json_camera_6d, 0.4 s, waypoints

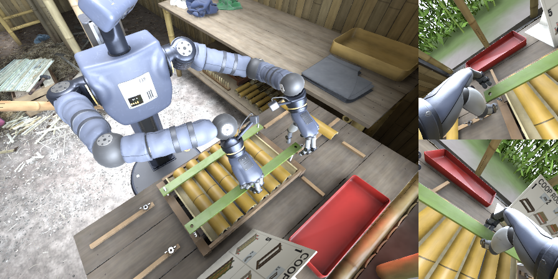R 131 139 706, 7 62 79, 61 60 -52, 24, tips 15 26 124, 24 65 126, 6 65 125, -10 43 56, -22 41 51. L 311 24 781, -3 67 74, -60 -60 52, 47, tips 15 -16 124, 23 -77 125, 6 -78 125, -10 -40 62, -22 -40 55. Base. Camera 1552, -7 -62 -79
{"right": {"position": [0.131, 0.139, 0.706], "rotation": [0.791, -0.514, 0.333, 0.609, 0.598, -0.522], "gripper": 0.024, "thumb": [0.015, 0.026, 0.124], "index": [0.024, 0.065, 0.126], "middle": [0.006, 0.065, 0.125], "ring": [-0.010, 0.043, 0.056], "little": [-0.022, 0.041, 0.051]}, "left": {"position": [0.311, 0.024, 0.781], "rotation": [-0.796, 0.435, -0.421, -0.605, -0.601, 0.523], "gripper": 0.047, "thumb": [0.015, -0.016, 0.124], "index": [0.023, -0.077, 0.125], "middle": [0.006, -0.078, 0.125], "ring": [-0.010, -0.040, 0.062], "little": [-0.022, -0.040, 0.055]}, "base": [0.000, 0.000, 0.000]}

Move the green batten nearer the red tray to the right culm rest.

{"right": {"position": [0.131, 0.139, 0.706], "rotation": [0.790, -0.514, 0.333, 0.609, 0.598, -0.522], "gripper": 0.010, "thumb": [0.018, 0.053, 0.115], "index": [0.022, 0.051, 0.121], "middle": [0.005, 0.052, 0.120], "ring": [-0.010, 0.043, 0.056], "little": [-0.021, 0.041, 0.051]}, "left": {"position": [0.315, 0.020, 0.783], "rotation": [-0.796, 0.435, -0.421, -0.605, -0.601, 0.523], "gripper": 0.047, "thumb": [0.015, -0.016, 0.124], "index": [0.023, -0.077, 0.125], "middle": [0.006, -0.077, 0.125], "ring": [-0.010, -0.040, 0.064], "little": [-0.021, -0.039, 0.059]}, "base": [0.000, 0.000, 0.000]}
